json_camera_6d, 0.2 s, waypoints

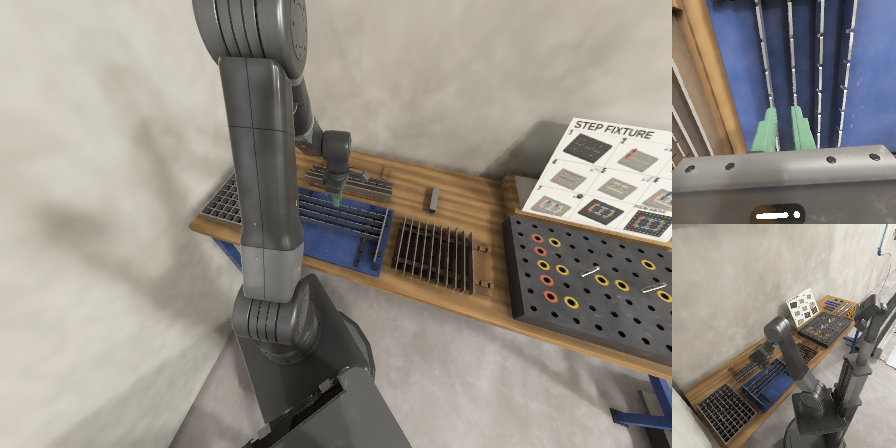R 5 -82 794, 0 59 81, -32 77 -56, 16. Base. Head -32 54. Camera 659, 0 -58 -81
{"arm": {"position": [0.005, -0.082, 0.794], "rotation": [0.948, 0.258, -0.184, -0.317, 0.766, -0.559], "gripper": 0.016}, "base": [0.000, 0.000, 0.000], "head": [-0.551, 0.948]}

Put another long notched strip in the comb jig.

{"arm": {"position": [0.019, -0.118, 0.820], "rotation": [0.949, 0.257, -0.185, -0.317, 0.768, -0.556], "gripper": 0.016}, "base": [0.000, 0.000, 0.000], "head": [-0.552, 0.948]}
